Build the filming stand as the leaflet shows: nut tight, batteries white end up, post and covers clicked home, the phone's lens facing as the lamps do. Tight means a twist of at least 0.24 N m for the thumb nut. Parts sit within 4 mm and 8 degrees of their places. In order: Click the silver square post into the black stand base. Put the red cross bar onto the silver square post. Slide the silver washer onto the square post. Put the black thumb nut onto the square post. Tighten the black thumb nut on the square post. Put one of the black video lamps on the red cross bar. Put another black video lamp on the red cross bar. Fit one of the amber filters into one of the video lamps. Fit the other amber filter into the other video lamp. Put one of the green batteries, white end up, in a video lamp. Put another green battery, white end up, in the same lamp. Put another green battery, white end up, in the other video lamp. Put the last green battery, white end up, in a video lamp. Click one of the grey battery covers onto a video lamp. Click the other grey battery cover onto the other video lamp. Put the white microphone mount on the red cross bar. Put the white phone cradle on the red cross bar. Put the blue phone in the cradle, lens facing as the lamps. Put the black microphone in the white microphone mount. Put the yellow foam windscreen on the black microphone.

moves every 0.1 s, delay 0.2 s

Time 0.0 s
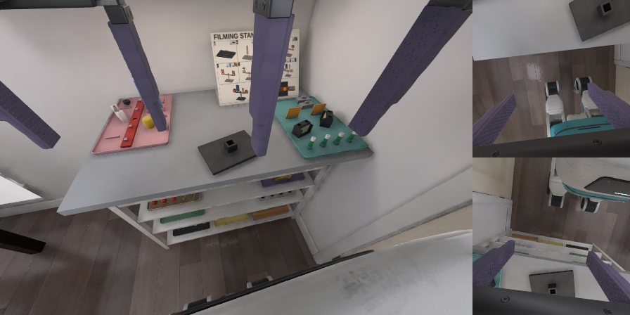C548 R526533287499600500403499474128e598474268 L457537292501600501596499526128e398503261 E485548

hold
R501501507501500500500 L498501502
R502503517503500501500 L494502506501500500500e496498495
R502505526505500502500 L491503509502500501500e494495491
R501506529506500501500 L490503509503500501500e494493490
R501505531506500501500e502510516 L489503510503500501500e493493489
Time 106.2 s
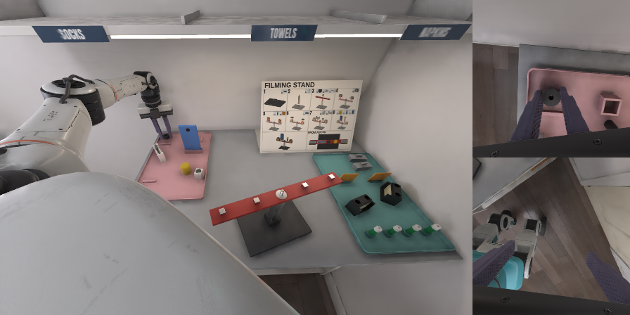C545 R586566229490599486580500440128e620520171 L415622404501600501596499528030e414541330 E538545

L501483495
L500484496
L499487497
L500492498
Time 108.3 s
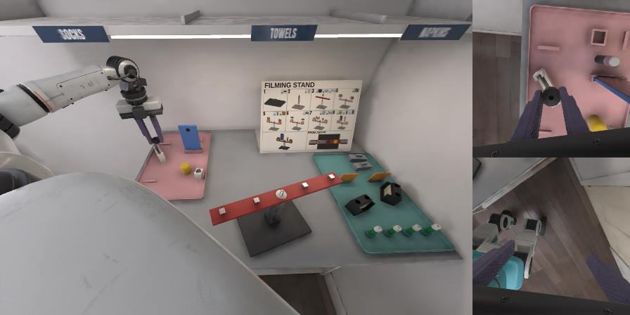C545 R586566229490599486580500440128e621520171 L421604372500600502596499527030e387539304 E538545

L522496467
L524494468
L525493469
L525492472
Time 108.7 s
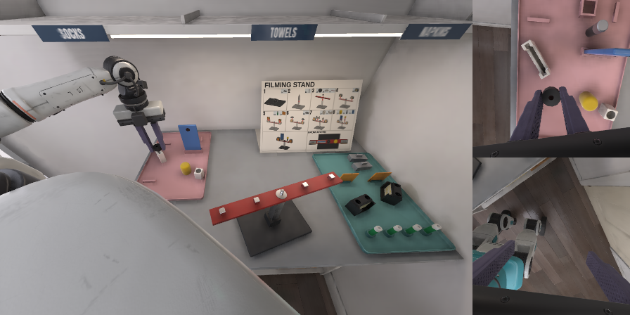C545 R586565229490599486580500440128e621520171 L429601357500600502596499527030e383540298 E538545

L526491475499501499500
L527489477
L528487479
L530485480
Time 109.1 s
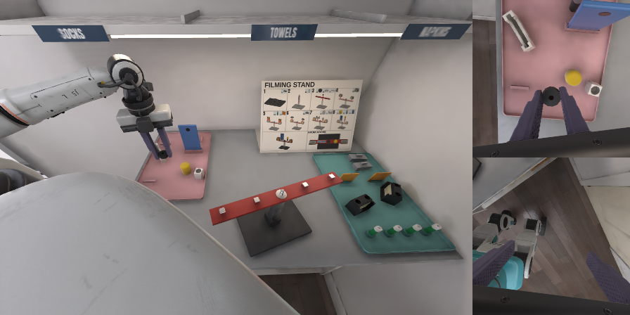C545 R586565229490599486580500440128e621520171 L440597345500600502596499527030e383540298 E538545

L532483481
L534481481
L533480482499501500500
L521487489
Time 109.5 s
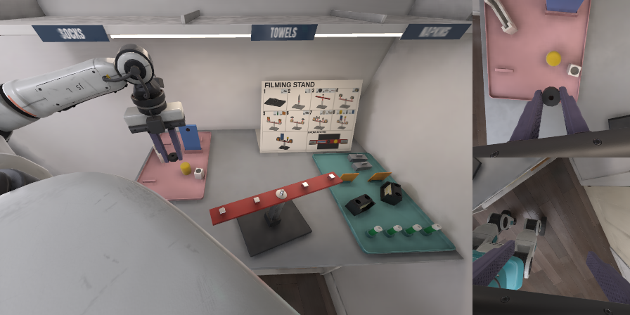C545 R586565229490599486580500440128e621520171 L454591336501600502596499527030e387538305 E538545

hold
hold
hold
L516491493
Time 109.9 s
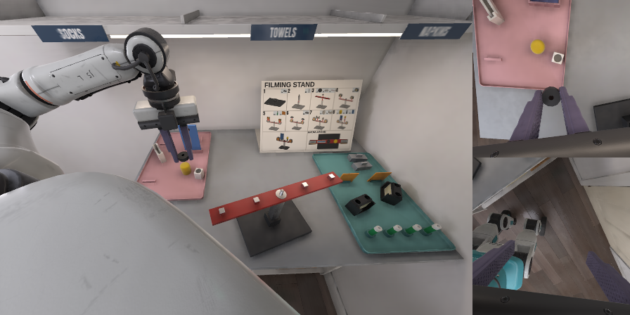C545 R586565229490599486580500440128e620520171 L463585331500600501597499526030e393536313 E538545

L532481486e526486525
L538480484
L537484484
L535487483e532484521
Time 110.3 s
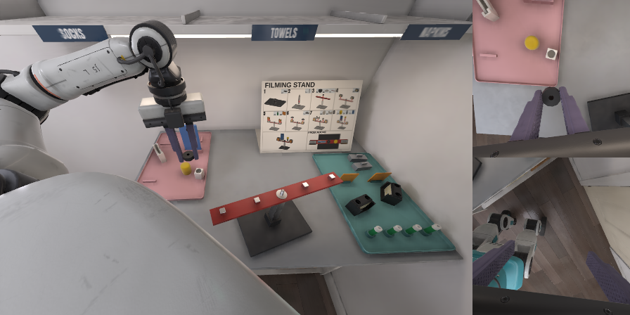C545 R586566229490599486580500440128e621520171 L470582328500600501597499526030e399534318 E538545

L533490482
L533495482
L534499482500501499500
L535500484
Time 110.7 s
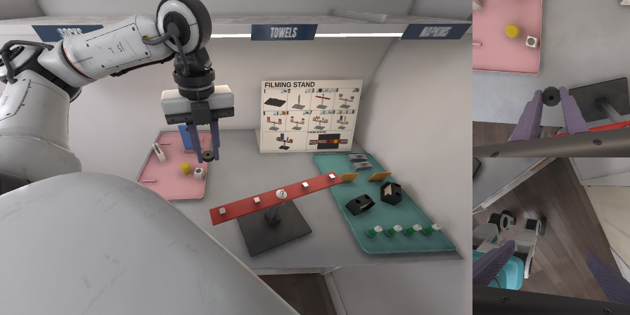C545 R586565229490599486580500440128e621520171 L485575320500600501597500526030e414526328 E538545

L534500485
L532500485
L530500484e534489505
L530500485
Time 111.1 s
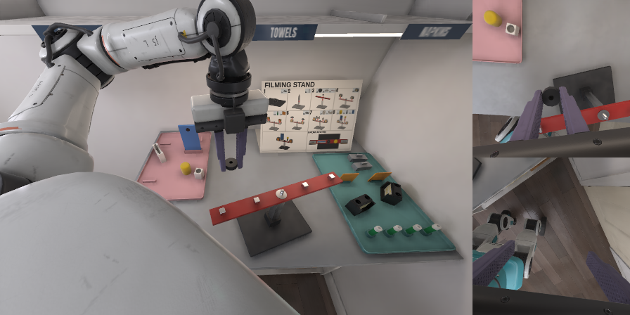C545 R586565229490599486580500440128e621520171 L500575313500600501597500525030e431521335 E538545

L531500487
L530501488
L527502489
L524502490
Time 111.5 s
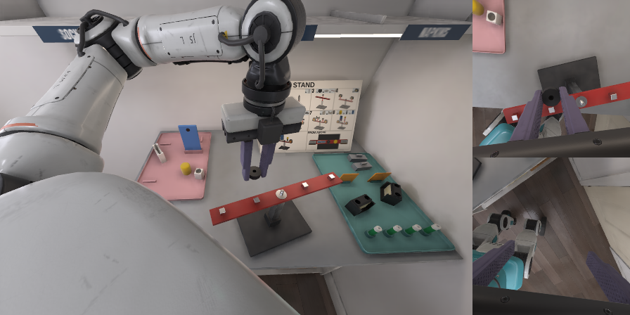C545 R586566229490599486580500440128e621520171 L514575307500600501597499525030e447517336 E538545

L522503491
L520508492
L517513494e517501498
L510509497
